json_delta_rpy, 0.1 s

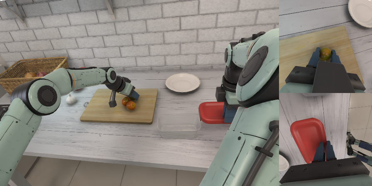R 424 -343 122, 1 0 -100, -100 -8 -1, 11. L 638 42 41, 51 -24 -83, -42 -91 0, 39. Camera -66 -202 594, 77 23 -59, 18 -97 -14

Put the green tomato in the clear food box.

{"right": {"grip": 0.00}, "left": {"position": {"x": -3.1, "y": 1.6, "z": 8.2}, "grip": 0.39}}
